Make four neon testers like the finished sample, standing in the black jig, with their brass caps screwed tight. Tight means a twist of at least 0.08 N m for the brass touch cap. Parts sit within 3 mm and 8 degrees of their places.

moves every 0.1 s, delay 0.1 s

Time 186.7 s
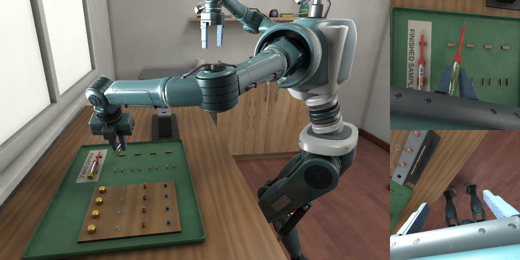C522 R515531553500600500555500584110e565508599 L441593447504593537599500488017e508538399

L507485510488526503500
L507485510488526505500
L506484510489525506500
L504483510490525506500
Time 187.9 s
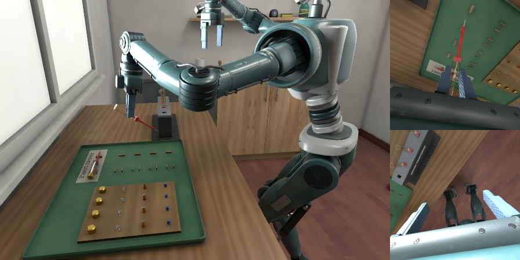C522 R515531553500600500555500584110e565508599 L447572462482598495528500404017e501538407

L502486516499525512500
L503486517500525512500
L504487517501525512500
L505487518502525513500
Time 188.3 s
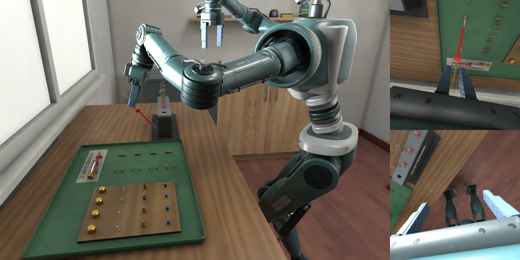C522 R515531553500600500555500584110e565508599 L448565469464593504489500401017e503536403

L505488519504525512500
L505490521505525511500
L506491522506525511500
L506491522507525510500
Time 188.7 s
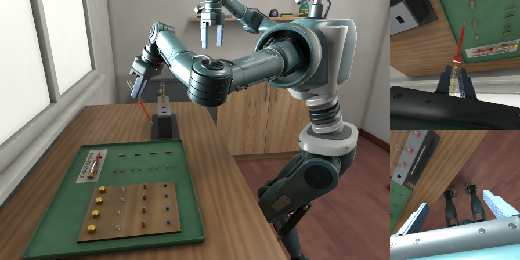C522 R515530553500600500555500584110e565508599 L450561478453585525453500412017e508532398

L507492522508525509500
L508494523509525509500
L509495524510526508500
L510496524511526507500
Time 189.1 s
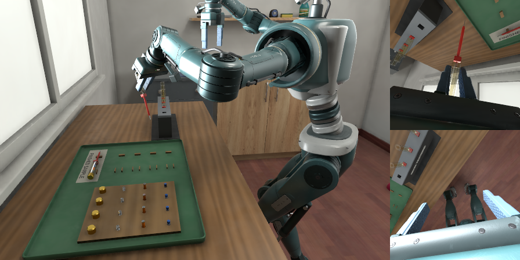C522 R515530553500600500555500584110e565508599 L453557489456573553423499436017e513528394

L510497523511525506500
L511497523512525505500
L511498522512524504500
L510498521511523503500
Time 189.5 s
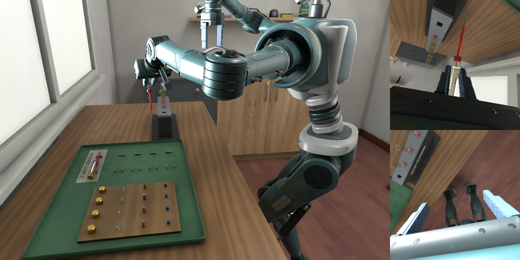C522 R515530553500600500555500584110e565508599 L458556499476559577405500470017e512529394

L510499519508517502500
L509499516505510501500e492507507
L506500511
L503500506
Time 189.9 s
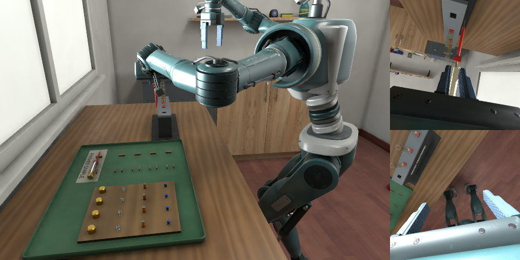C522 R515530553500600500555500584110e565508599 L462555507492550586400500491017e509533397

L501501502500501500500
hold
L500500500
hold
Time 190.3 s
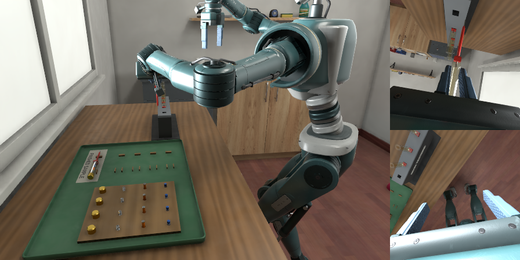C522 R515530553500600500555500584110e565508599 L463555508493549587400500492017e508534398

hold
hold
L506502502
L512504505499501501500
L513508506
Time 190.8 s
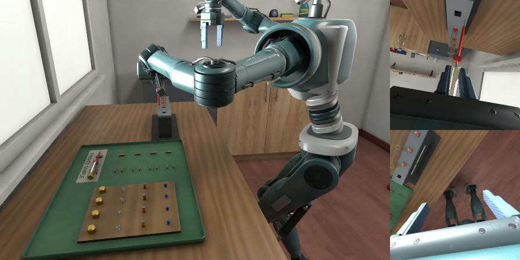C522 R515530553500600500555500584110e565508599 L465556509493550586400499492017e509533397

L511510505499501500500
L506511502
L502510500
L500508500
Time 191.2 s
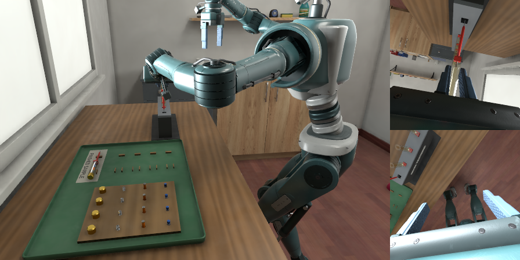C522 R515530553500600500555500584110e565508599 L468561510494551586400499493017e509534397

L500505501
hold
hold
hold
L500506499
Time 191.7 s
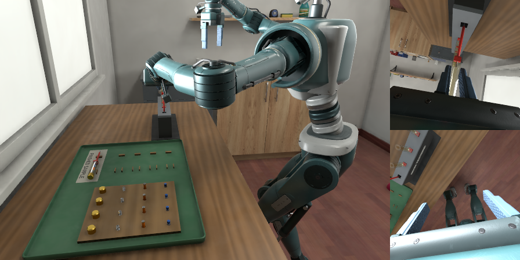C522 R515530553500600500555500584110e565508599 L468562510494551586400499493017e509534397

L500514499
L499524500
L499530500
L500530500
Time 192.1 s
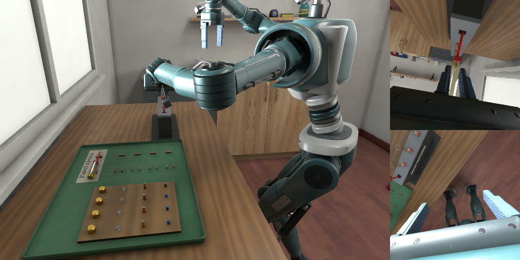C522 R515530553500600500555500584110e565508599 L468570510494551586400499493017e509536398

L501525500
L501517499
L500511499
L500507500
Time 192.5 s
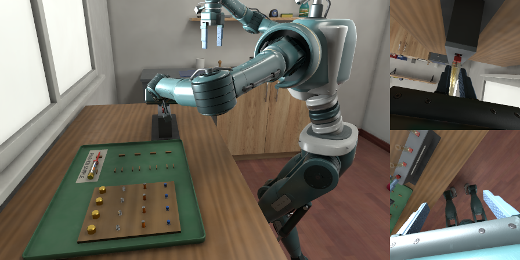C522 R515530553500600500555500584110e565508599 L468579510494551586400499493017e509539398

L500504500
hold
hold
L500500500
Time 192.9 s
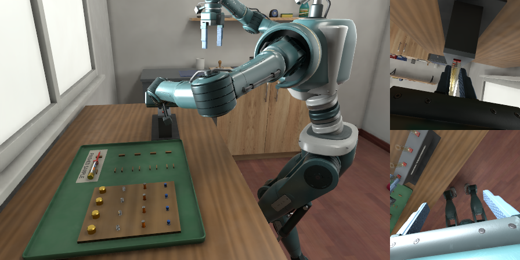C522 R515530553500600500555500584110e565508599 L468581510494551586400499493017e509539398

hold
L500500500500500500517
hold
hold
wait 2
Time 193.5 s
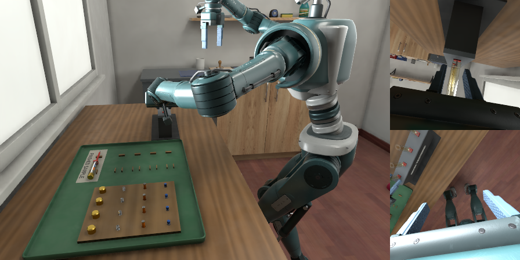C522 R515530553500600500555500584110e565508599 L468581510494551586400499493034e509539398

hold
hold
hold
L500500499
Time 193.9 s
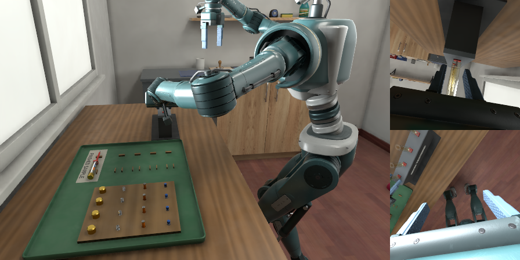C522 R515530553500600500555500584110e565508599 L468581510494551586400499493034e509539398

L500497493
L501494485499501500486
L503490472497503500500
L505486460493506500500
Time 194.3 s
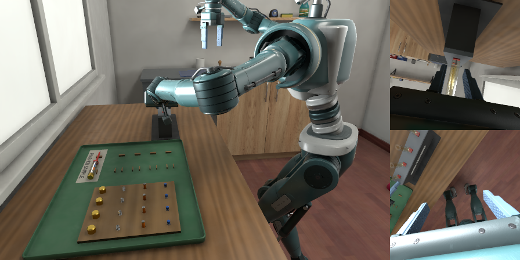C522 R515531553500600500555500584110e565508599 L469579505495552585400499495024e512533395

L507488452487511500500
L508494447483515501500
L508503444481517502500
L509512442480517503500
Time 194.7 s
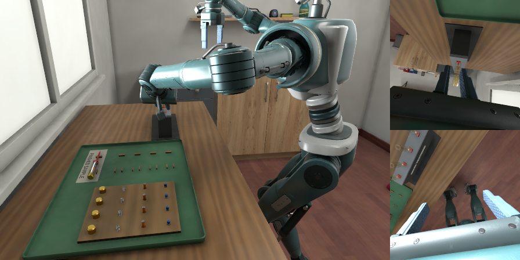C522 R515531553500600500555500584110e565508599 L472575484508568573401498512020e519522389

L508517443481517504500
L506520443481517505500
L505521444481517506500
L504521446482516507500e510489496
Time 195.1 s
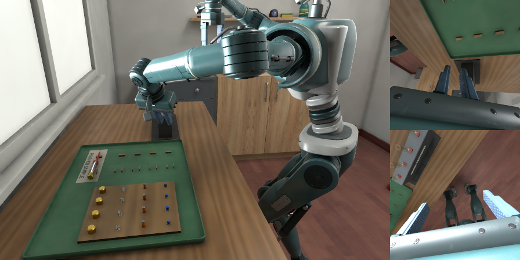C522 R515530553500600500555500584110e565508599 L475583459518586548407499537020e523515388

L504521445483516509500
L504520444484516510500
L504520443484516511500
L503519446485516511500
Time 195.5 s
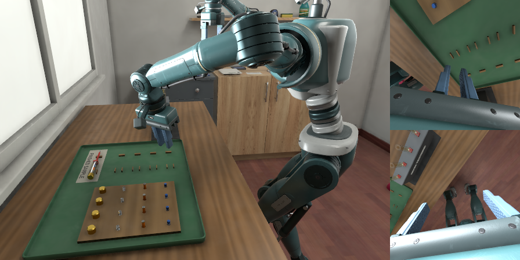C522 R515530553500600500555500584110e565508599 L477592434513597521419498559020e530507386

L502515455487514510500
L500512465490511509500
L500513477494507506500
L501513488
